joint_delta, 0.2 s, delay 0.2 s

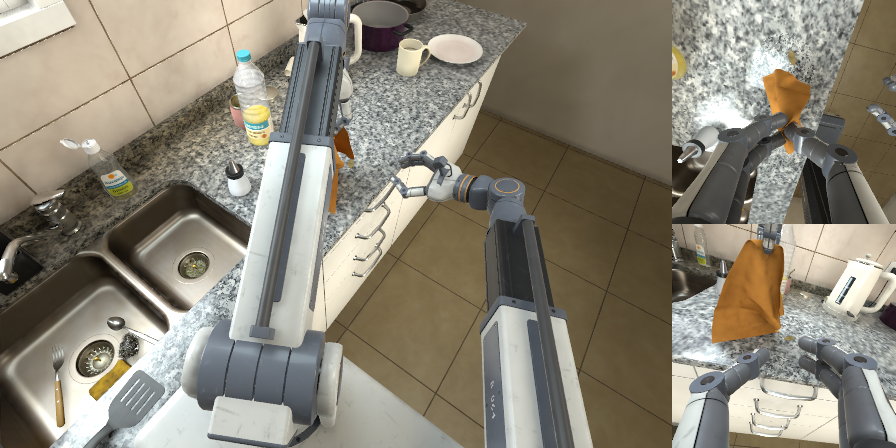R joints -22 80 152 75 -64 -21, 583 273 1007, 4 95 -31, 96 6 29, 30, tips 0 -24 146, 12 23 147, -12 23 147. L joints 29 106 147 0 -105 70, 528 438 1093, 0 0 -100, 17 -99 0, 0, tips 0 9 147, 12 -4 148, -12 -4 148. Torso joints 675. Camera 19 44 1634, 46 34 -82, 60 -80 0

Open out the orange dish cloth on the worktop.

R500500500500500500499t500500500i500500501m500500501 L500500501500500499501t500495497i500504497m500506498
